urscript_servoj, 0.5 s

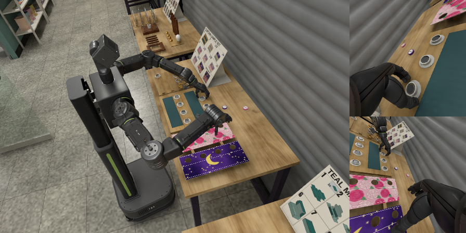R joints 114 88 -103 100 107 -66 -24, 470 -422 197, 0 0 -100, 82 57 0, 81, tips 13 -10 103, 18 89 104, 3 89 105, -11 90 102, -24 88 86. L joints 79 26 -96 83 62 -43 32, 599 16 15, 2 -2 -100, -79 61 -3, 45, tips 12 -11 105, 20 -68 106, 5 -69 106, -8 -34 54, -18 -33 49. Torso joints 689. Base. Camera 46 -1091 1065, 21 69 -70, 91 -40 -13
servoj([1.9812, 1.5407, -1.7996, 1.7453, 1.8708, -1.1494, -0.4272]) # right
rq_move(0) # right
set_thumb([0.013, -0.010, 0.103]) # right
set_index([0.018, 0.089, 0.104]) # right
set_middle([0.003, 0.089, 0.105]) # right
set_ring([-0.011, 0.090, 0.102]) # right
set_little([-0.024, 0.088, 0.086]) # right
servoj([1.3786, 0.4508, -1.6818, 1.4551, 1.0753, -0.7498, 0.5555]) # left
rq_move(113) # left
set_thumb([0.012, -0.011, 0.105]) # left
set_index([0.020, -0.068, 0.106]) # left
set_middle([0.005, -0.069, 0.106]) # left
set_ring([-0.008, -0.034, 0.054]) # left
set_little([-0.018, -0.033, 0.049]) # left
set_torso([0.689])
set_base([0.000, 0.000, 0.0000])

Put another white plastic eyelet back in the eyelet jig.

servoj([1.9823, 1.5424, -1.7987, 1.7484, 1.8696, -1.1504, -0.4254]) # right
servoj([1.3782, 0.4546, -1.6821, 1.4621, 1.0708, -0.7506, 0.5604]) # left
rq_move(62) # left
set_thumb([0.013, 0.000, 0.104]) # left
set_index([0.020, -0.073, 0.106]) # left
set_middle([0.005, -0.073, 0.106]) # left
set_ring([-0.008, -0.034, 0.055]) # left
set_little([-0.017, -0.033, 0.049]) # left
